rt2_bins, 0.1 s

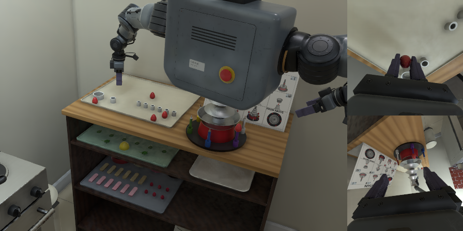R 377 -182 269, 7 76 -64, -100 9 0, 94. L 363 763 87, 0 0 -100, -73 -68 0, 29. Base. Camera -896 -429 861, 73 48 -49, 58 -81 7

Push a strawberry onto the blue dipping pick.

0 128 128 128 128 128 128 0 127 124 130 128 128 128 193 128 128 128
